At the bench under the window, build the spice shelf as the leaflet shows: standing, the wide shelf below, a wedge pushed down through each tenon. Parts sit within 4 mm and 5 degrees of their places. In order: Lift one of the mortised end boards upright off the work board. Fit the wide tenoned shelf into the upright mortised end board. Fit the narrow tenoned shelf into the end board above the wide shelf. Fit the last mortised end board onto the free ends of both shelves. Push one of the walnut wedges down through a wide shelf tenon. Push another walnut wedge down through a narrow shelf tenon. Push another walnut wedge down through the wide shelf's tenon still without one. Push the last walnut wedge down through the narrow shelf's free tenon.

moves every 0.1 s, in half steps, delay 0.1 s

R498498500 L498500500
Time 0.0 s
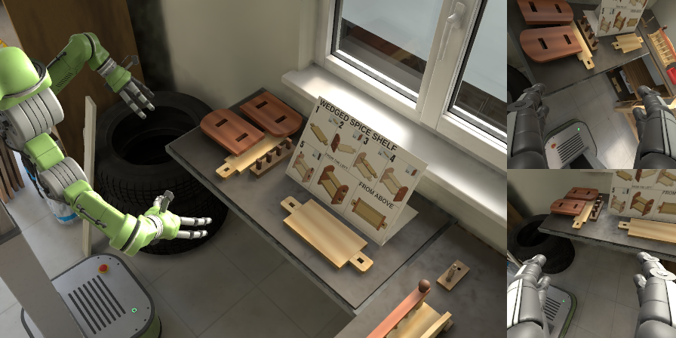C548 R443784463532564570588507454126t518426647i518574647m482574647r482426647e368757472 L405777570564574481519460410126t518574647i518426647m482426647r482574647e303766553

B503497498
B511489493
B522479487
B532469481
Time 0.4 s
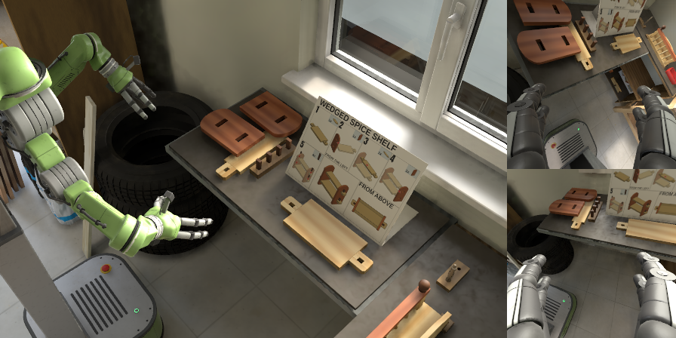C548 R444783461533564569588506452126t518426647i518574647m482574647r482426647e370756471 L408777568564574480518460410126t518574647i518426647m482426647r482574647e306766553

B539462477
B543458475
B543459475
B539463477
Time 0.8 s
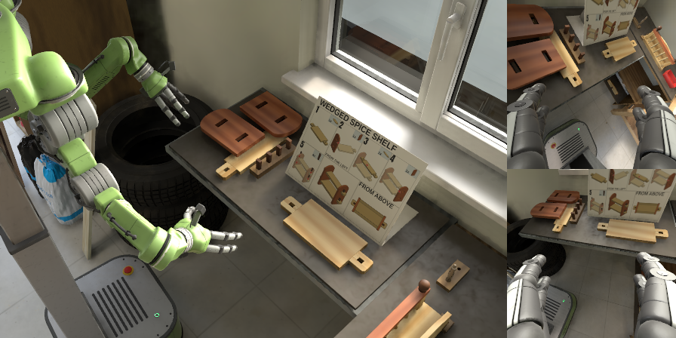C548 R467784451537564567584507447126t518426647i518574647m482574647r482426647e390757466 L438778560562575475512460409126t518574647i518426647m482426647r482574647e330766552

B531469481
B522478486
L484494502 B511489493
hold
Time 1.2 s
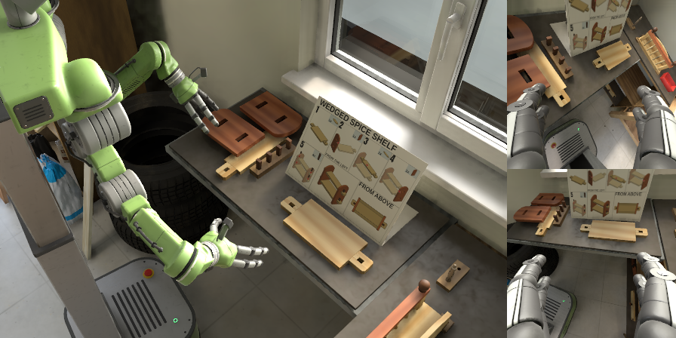C548 R481784441540564565581507442126t518426647i518574647m482574647r482426647e407756461 L458777552560575472508460409126t518574647i518426647m482426647r482574647e352766549

hold
hold
hold
hold
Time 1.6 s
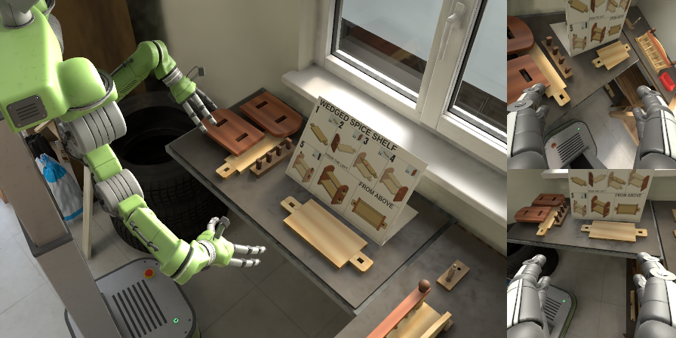C548 R479783442541564565581506442126t518426647i518574647m482574647r482426647e407756461 L455777553561574472507460409126t518574647i518426647m482426647r482574647e353766549

hold
hold
hold
hold
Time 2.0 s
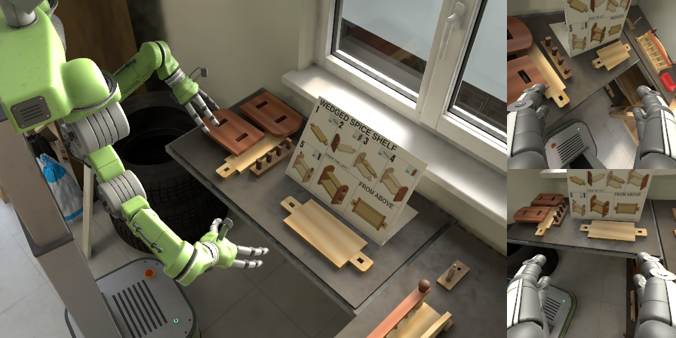C548 R481784441540564565581507442126t518426647i518574647m482574647r482426647e408756460 L457777552561575472508460409126t518574647i518426647m482426647r482574647e353766549

hold
Lt500501500i500499500m500499500r500501500
Lt500506497i500494497m500494497r500506497
Lt500516490i500484491m500484491r500516491
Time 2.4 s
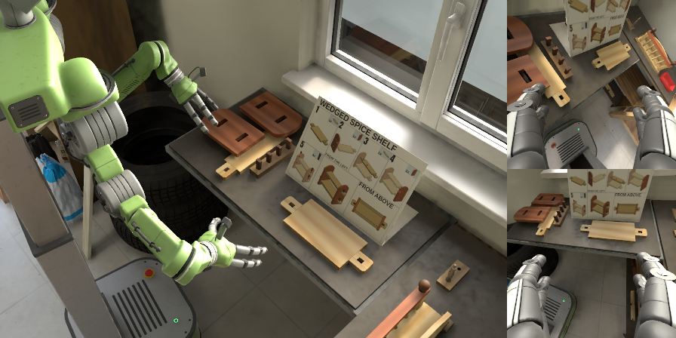C548 R480783442541564565581507442126t518426647i518574647m482574647r482426647e408756460 L456777552561574472507460409126t518575646i518425646m482425646r482575646e353766549

Lt500523484i500477485m500477485r500523485
Lt500521484i500477485m500477485r500523485
Lt500513489i500485489m500485489r500515489
hold
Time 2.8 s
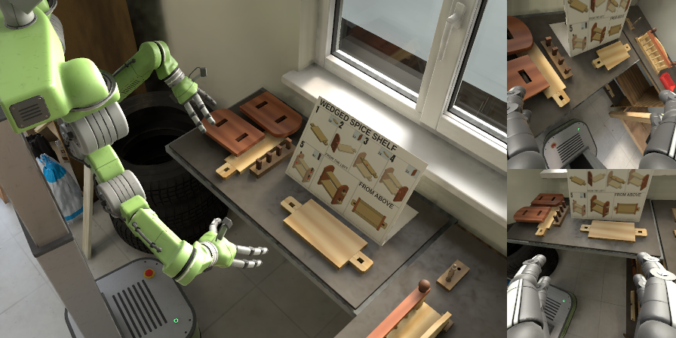C548 R480784442541564565581507442126t518426647i518574647m482574647r482426647e408756460 L457777552561575472507460409126t518598630i518402632m482402632r482598632e353766549

hold
Li500499499m500499499r500501499
R504498500t500504500i500496500m500496500r500504500 L500500502502504496500t500496503i500504502m500504502r500496502
R518494504498496504500t500509500i500491500m500491500r500509500 L500502504510520487500t500495504i500506504m500506504r500494504
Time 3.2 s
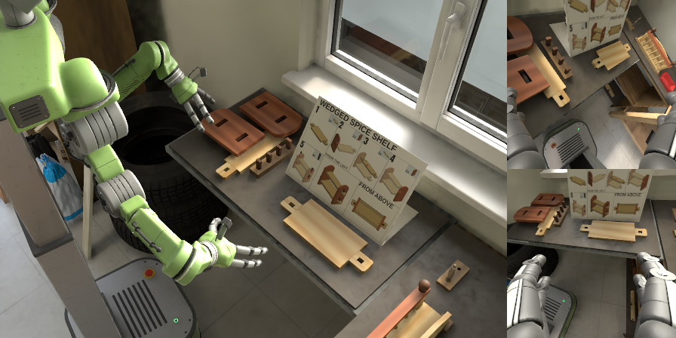C548 R480784442541564565581507442126t518426647i518574647m482574647r482426647e408756460 L457777552561574472507460409126t518601627i518398629m482398629r482602629e353766549

R536488506495492505500t500512500i500488500m500488500r500512500 L501506508519536474500i500506504m500506504r500494504
R555482509491490509500t500510500i500489500m500489500r500511500 L503510512529552463500t500496503i500506503m500506503r500494503
R567480510491490511500t500507500i500489500m500489500r500511500 L502512516535562456500i500502501m500502501r500498501
R577476513489488511500t500506500i500489500m500489500r500511500 L504514519540566454500t500491506i500511507m500511507r500489507
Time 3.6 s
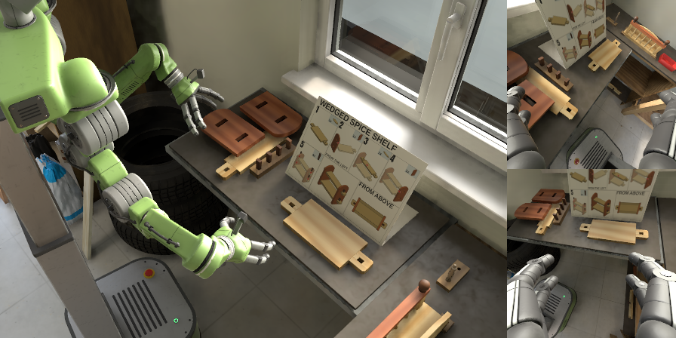C548 R489781443533569564584509447105t518439647i518560647m482560647r482440647e413755456 L457778554566567465473478406126t518596632i518406634m482406634r482594634e352769549

R581476514489486511500t500505500i500491500m500491500r500509500 L504514519542564455500t500497503i500502501m500502501r500498501
R581474514488486513500t500506500i500496500m500496500r500504500 L504514521544564455500t500495503i500510505m500510505r500490505
R581474514489486511500t500503500 L503516523546566453500t500501500i500498498m500498498r500502498
R579472513489488509500t500505501i500487500m500487500r500513500e585450480 L501518522548564455500i500497498m500497498r500503498
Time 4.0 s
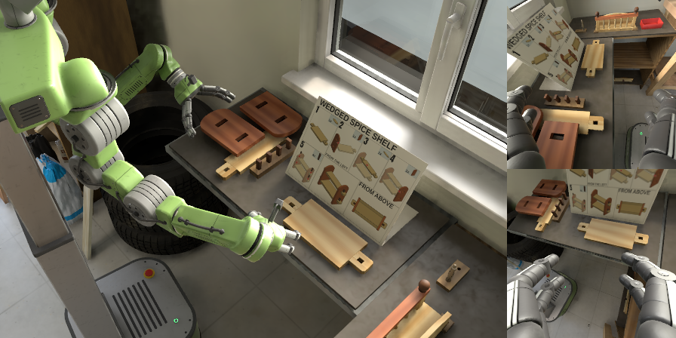C548 R504778446521575562588513455090t518445647i518551647m482551647r482449647e429749448 L458781557567558454435515425126t518591635i518412637m482412637r482588637e354772550

R579472515489488509500t500499500i500499500m500499500r500501500e584440484 L501518524550564456500
R577470515491488509500t500502500i500500499m500500499r500500499e584438488 L501518526551564458500
R577470515491488507500t500502499 L501518528553564458500
R577466517494488503500 L500520530553564460500
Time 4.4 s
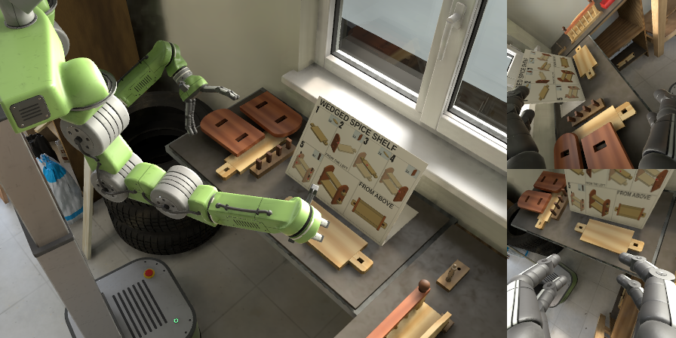C548 R523772449507581558591518464084t518448647i518548647m482548647r482452647e447736445 L459786563560557443424562482126t518591635i518409635m482409635r482591635e361774555

R572462521496488500500 L500520532553562462500
R566458524502490496500i500501500m500501500r500499500 L500520534553564464500
R549458526509492489500 L498522536554564466500
R513464528517500478500 L498522538554564468500
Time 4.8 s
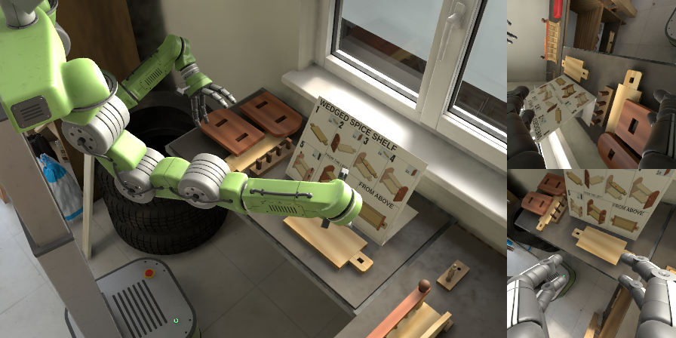C548 R537765453501582558594519471083t518450647i518549646m482549646r482451646e464725443 L460790569550563441445576534126t518591635i518409635m482409635r482591635e369774562

R473472527523506473500 L497524540554564472500
R443480523528510471500e414576510 L497524544553566476500e524492515
R429488522528512471500 L496524548553566478500
R421498525527514473500 L498526552552566484500
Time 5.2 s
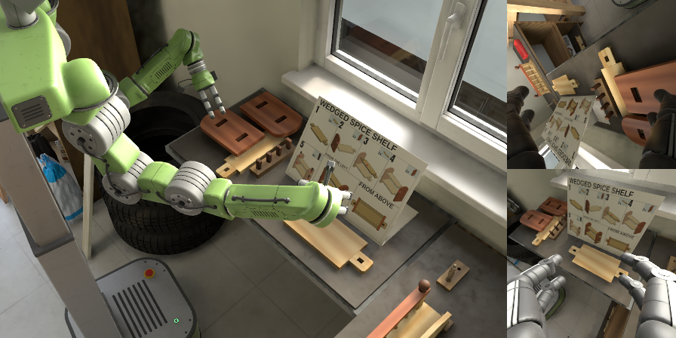C548 R533759460518569570595505470084t518450647i518550646m482550646r482450646e455733444 L459796579536578449494557582126t518591635i518409635m482409635r482591635e376771567

R418502531525514475500 L501528557552566488500
R421506539520512480500 L501532561551564494500
R430506548516510488500e410554542 L500534564551560498500e521494507
R453506557506508499500 L498534568550558504500
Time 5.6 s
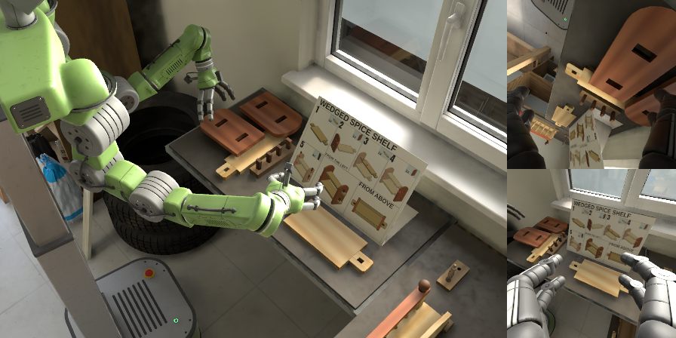C548 R518759467537554576591495460084t518450647i518550646m482550646r482450646e432748451 L459803591521592466540524589126t518591635i518409635m482409635r482591635e384769571

R475506557499504508500 L498532568547554508500
R497504546497500512500 L499524556539540509500
R504504531495498511500 L499520540529526507500
R502502514 L500508520516512504500
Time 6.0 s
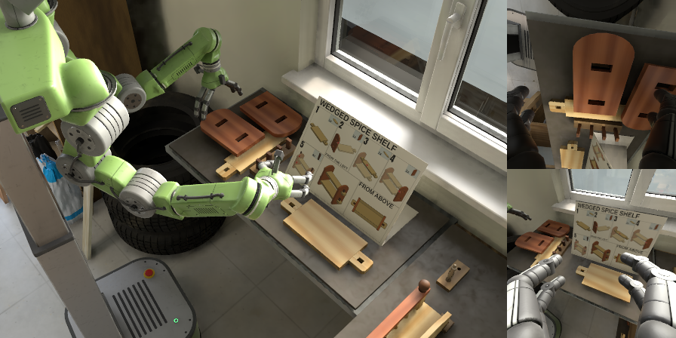C548 R514760478536556574590498457084t518450647i518550646m482550646r482450646e424752457 L459810605508599489568503573126t518591635i518409635m482409635r482591635e390768573

hold
hold
hold
hold
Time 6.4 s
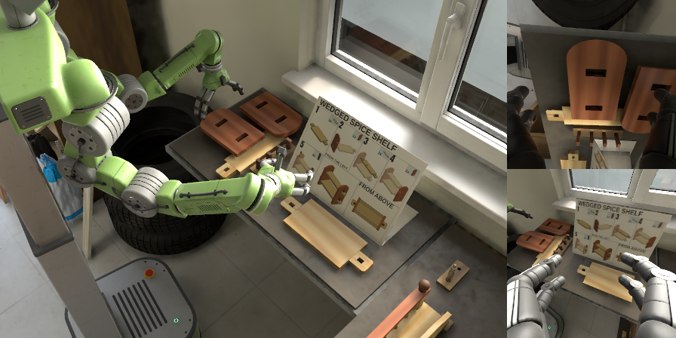C548 R514760479535557574591500458084t518450647i518550646m482550646r482450646e424752457 L459811607506600493571500571126t518591635i518409635m482409635r482591635e391768572

L498500500500500500500
R498498500
hold
hold
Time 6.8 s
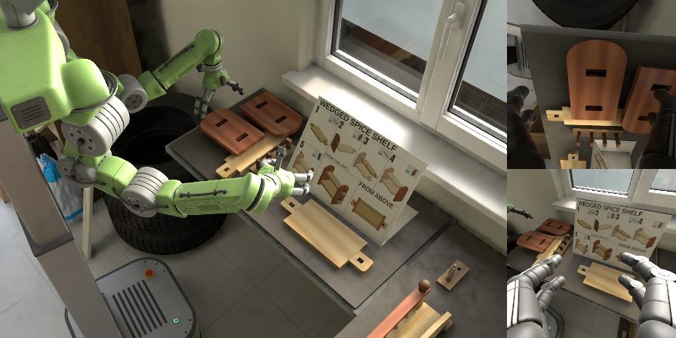C548 R514760479535557574591500458084t518450647i518550646m482550646r482450646e425752457 L459811607506600493571500571126t518591635i518409635m482409635r482591635e391768572

L504524496
L515554494
L523580489
L528590487502502498500
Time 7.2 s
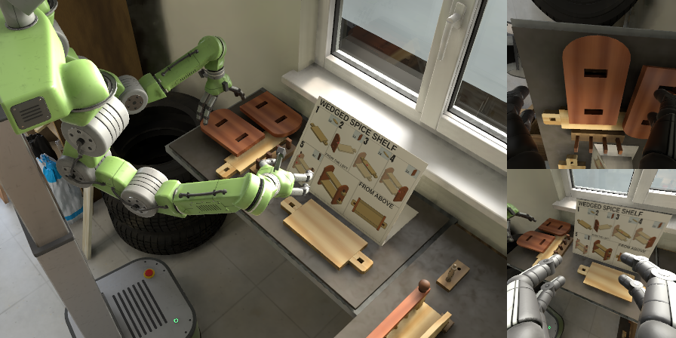C548 R514760479535557574591500458084t518450647i518550646m482550646r482450646e424752457 L461818606506600493571501571126t518591635i518409635m482409635r482591635e391769572

L522584488
L513568491
L505550495
L500536496
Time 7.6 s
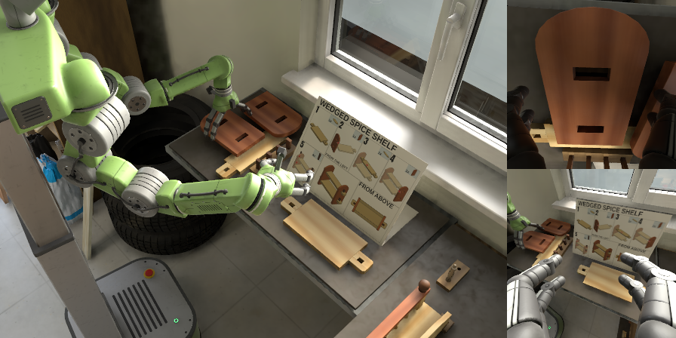C548 R514760479535558574591500458084t518450647i518550646m482550646r482450646e424752457 L466835604505600494571501570126t518591635i518409635m482409635r482591635e394769571

L498518498
L498506500
hold
hold
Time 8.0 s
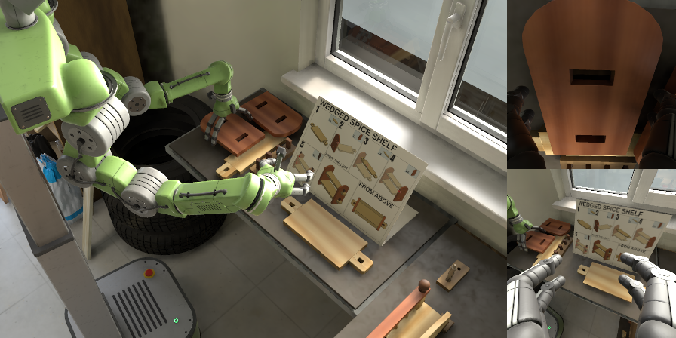C548 R514760479535557574591500458084t518450647i518550646m482550646r482450646e424752457 L466839603506600494571500570126t518591635i518409635m482409635r482591635e394770571

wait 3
L496496500
hold
L498498500
hold
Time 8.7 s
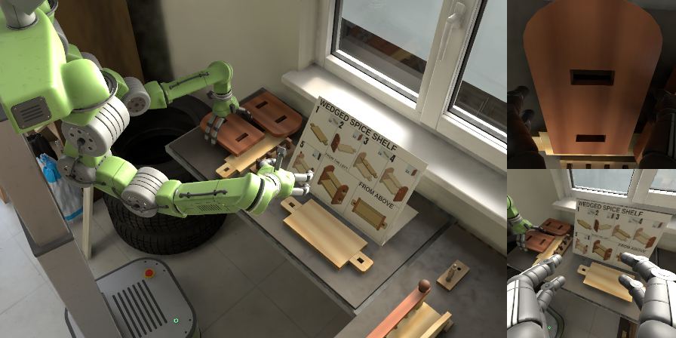C548 R514760479535557574591500458084t518450647i518550646m482550646r482450646e424752457 L466838603506600494571500570126t518591635i518409635m482409635r482591635e393770571

hold
L498500500t500493505i500505504m500505504r500495504
Lt500488509i500511508m500511508r500489508
L498500500t500487508i500512508m500512508r500488508
Lt500488507i500512508m500512508r500488508
Lt500490504i500512506m500512506r500488506
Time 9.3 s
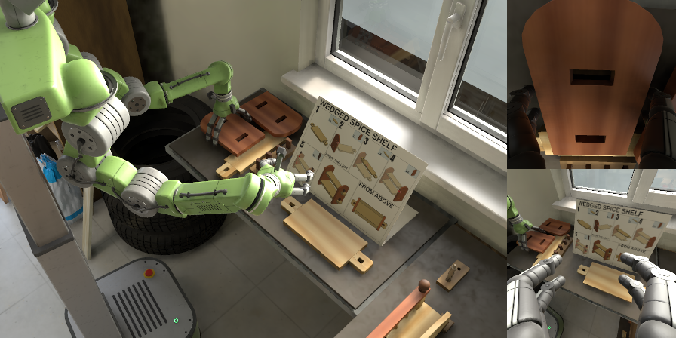C548 R514760479535557574591500458084t518450647i518550646m482550646r482450646e424752457 L466839603506600494571500570126t518581643i518417641m482417641r482583641e394770571

Lt500497501i500499500m500512504r500488504
Lt500500499i500509503m500509503r500493502
L498496500t500489503i500527508m500525507r500476507
L498472498498498500500t500476506i500545509m500542508r500459508
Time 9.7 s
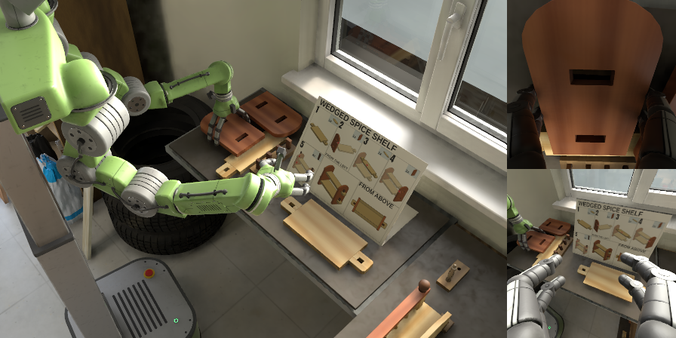C548 R514760479535557574591500458084t518450647i518550646m482550646r482450646e424752457 L466839603506600494571500570126t518577644i518420643m482422644r482577644e394770571

L503448490494494501500t500472506i500547507m500546507r500452507
L514436467479478508500t500472506i500545507
L527438443464462514500i500544507
L537442428456452517500i500543507
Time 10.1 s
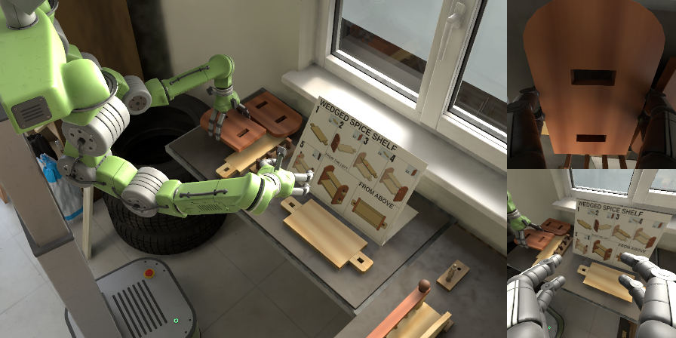C548 R514760479535558574591500458084t518450647i518550646m482550646r482450646e424752457 L466832602506599491569503573126t518576644i518425645m482425645r482576644e395768572

L539446422453448519500
L540448420453446519500
L540450420453444519500
L538452420453444521500
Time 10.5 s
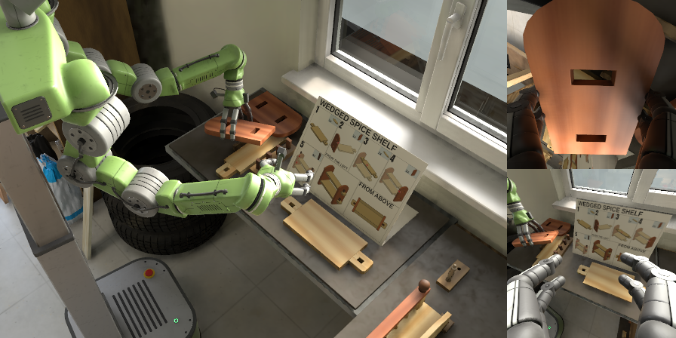C548 R514761479535558574591500458084t518450647i518550646m482550646r482450646e424752457 L475820584503591459533538586126t518576644i518425645m482425645r482576644e404759575

L540452420455442521500
L540456418455442523500
L540460418453444525500
L542460420453446525500
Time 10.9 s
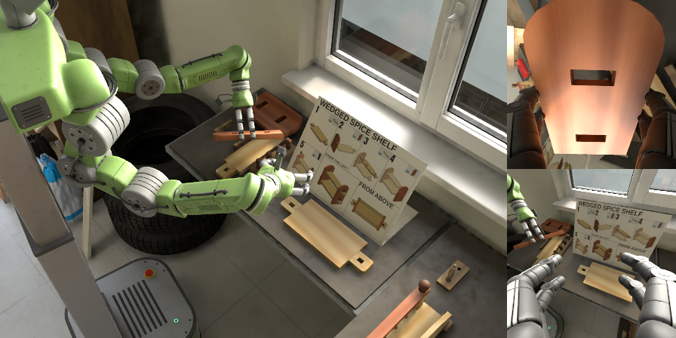C548 R514760479535557574591500458084t518450647i518550646m482550646r482450646e424752457 L484812568511577437495563577126t518576644i518425645m482425645r482576644e407756574

L542462420453446525500
L542466420453446527500t500471507i500542507m500543507e483528474
L541468422451446526500
L539472422449448526500
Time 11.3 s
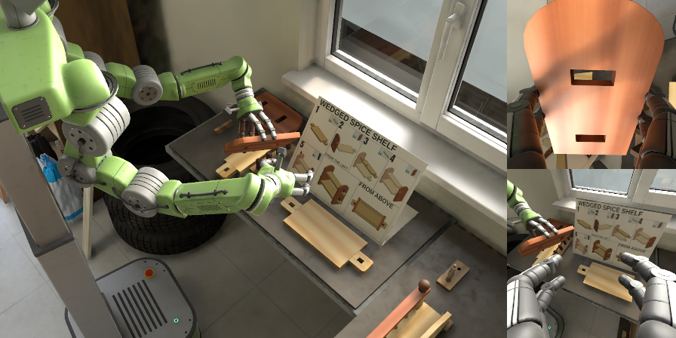C548 R514761479535558574591500458084t518450647i518550646m482550646r482450646e424752457 L495803549529554421452580537126t518576644i518425645m482425645r482576644e405760570

L539472422448450528500
L541474422446452528500
L541478422446452528500
L539482422446452528500
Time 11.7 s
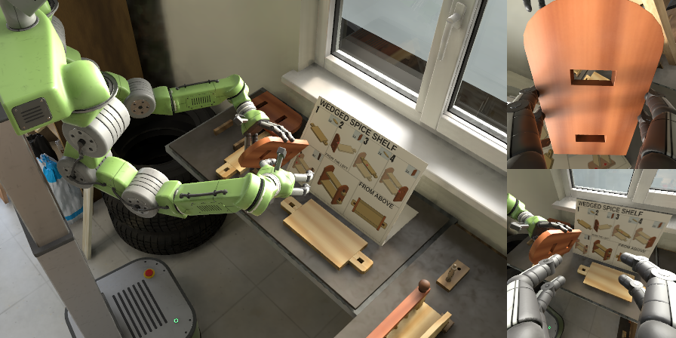C548 R514760478535557574591500458084t518450647i518550646m482550646r482450646e425752457 L505798532549533420431571487126t518577644i518425645m482425645r482576644e400766562

L539482422444452528500
L539484424445452526500
L537486426447452526500
L535490428449452524500t500470507i500541507m500542507
